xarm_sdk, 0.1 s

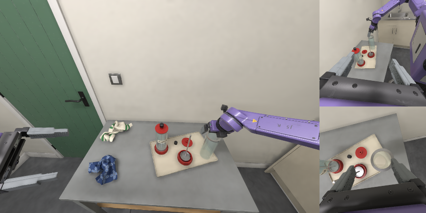R 548 -263 263, 46 -1 -89, -3 -100 0, 94. L 273 263 479, 40 -84 -36, -91 -30 -30, 94. Base. Camera 137 4 731, 80 4 -60, 5 -100 0
right.set_servo_cartesian([548.2, -262.6, 262.6, -179.8, -27.7, -2.0])
right.set_gripper_position(846)
left.set_servo_cartesian([273.3, 262.6, 478.7, -140.3, -62.2, -108.1])
left.set_gripper_position(850)
base.move(0.0, 0.0, 0.0)

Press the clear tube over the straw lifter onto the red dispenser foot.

right.set_servo_cartesian([558.3, -290.3, 243.6, -180.0, -28.0, -5.5])
right.set_gripper_position(850)
left.set_servo_cartesian([273.2, 262.8, 478.7, -140.3, -62.2, -108.1])
base.move(-0.1, 0.0, 0.0)
